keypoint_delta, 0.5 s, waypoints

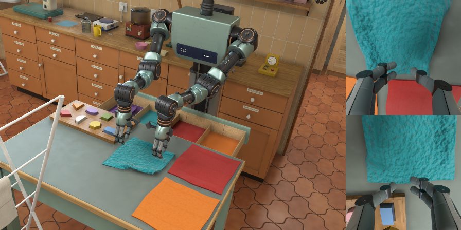R -141 933 1305, 0 100 -2, -44 -2 -90, 28, tips 0 -23 146, 12 22 147, -12 22 147. L 31 932 1221, -2 100 -2, 44 2 90, 28, tips 0 23 145, 12 -23 147, -12 -22 147. Base. Camera 1811, 5 52 85, 100 -9 0

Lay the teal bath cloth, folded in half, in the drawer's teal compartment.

R502497504502500503498500495t500500500i500500500m500500500 L502497504498500495502500503t500500500i500500500m500500500 B530497497
